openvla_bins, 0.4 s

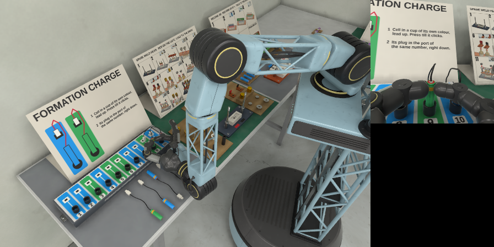R -127 64 1116, -66 -53 53, 75 -46 47, 6, tips 0 -17 158, 30 100 174, 0 12 160, -30 110 169. Base. Camera 915, 1 -71 -70

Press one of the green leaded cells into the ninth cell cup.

128 132 132 128 128 128 0 128 128 128 128 126 129 128 128 128 128 123 131 128 128 128
